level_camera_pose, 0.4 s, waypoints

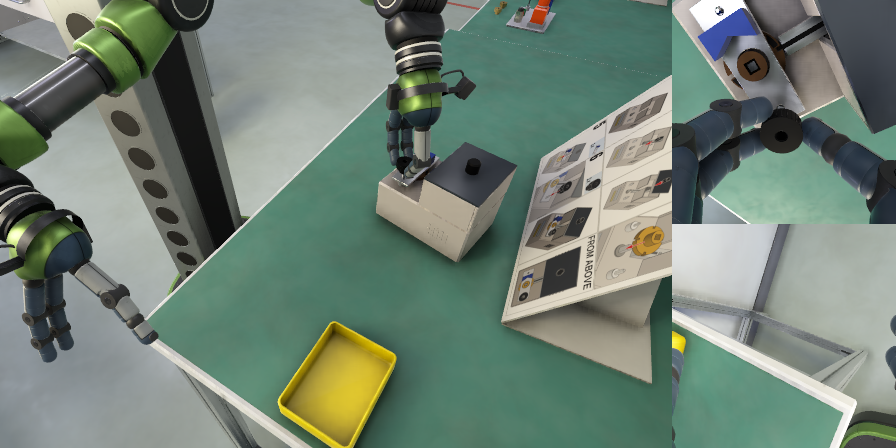R -274 427 212, 31 80 -51, -91 41 9, 126, tips 0 -75 146, 12 74 147, -12 74 147. L 110 394 491, 0 100 0, 23 0 -97, 17, tips 0 18 145, 12 -16 146, -12 -17 147. Base. Camera 522, 0 74 67, 100 0 0
R431607303531580449409541509126t500500500i500500500m500500500 L528599373500600500523500403017t500500500i500500500m500500500 B500500500

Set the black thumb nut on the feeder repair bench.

L520595383500600499523499403002t500493498i500505498m500508497
